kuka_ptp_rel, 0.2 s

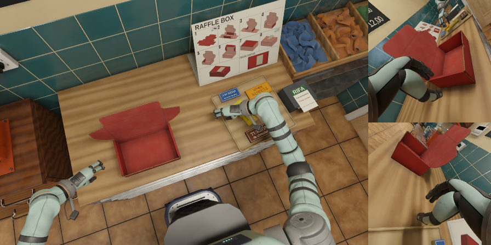R joints 25 36 -3 96 104 -95 -17, 487 -231 90, 8 19 -98, 43 88 20, 35, tips 12 15 104, 17 63 105, 3 63 105. L joints 12 82 -16 112 127 -49 -32, 422 306 152, 15 -22 -97, -54 80 -26, 35, tips 12 -16 104, 18 -63 105, 3 -64 105. Torso joints 309. Base. Camera 251 31 1010, 28 -10 -95, -33 -94 1

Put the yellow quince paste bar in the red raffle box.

R: PTP_REL {A1 0.87, A2 -3.54, A3 2.34, A4 -10.20, A5 -0.30, A6 -0.11, A7 -11.11}
R: GRIP(35.6)
L: PTP_REL {A1 -0.13, A2 0.04, A3 0.06, A4 0.10, A5 -0.05, A6 0.10, A7 -0.02}
